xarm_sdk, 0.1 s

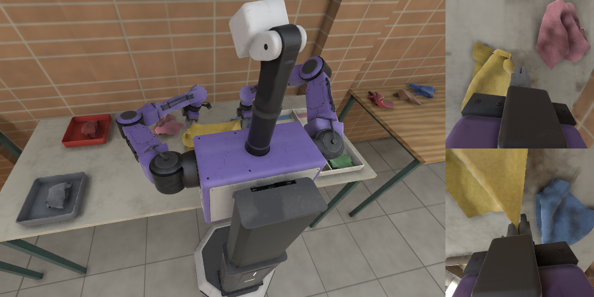R 529 -152 864, -1 0 -100, 100 -2 -1, 6. L 537 166 909, 6 32 -94, 99 6 8, 2. Base. Camera -283 189 1667, 63 -17 -76, -23 -97 3
right.set_servo_cartesian([529.2, -151.6, 864.3, -179.4, 0.1, 88.7])
right.set_gripper_position(55)
left.set_servo_cartesian([537.4, 166.2, 909.2, 175.0, -18.6, 95.3])
left.set_gripper_position(18)
base.move(0.0, 0.0, 0.0)

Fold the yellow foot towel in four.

right.set_servo_cartesian([534.7, -151.9, 859.3, -179.7, 0.1, 88.7])
right.set_gripper_position(40)
left.set_servo_cartesian([541.3, 165.9, 905.6, 174.3, -19.0, 95.5])
left.set_gripper_position(48)
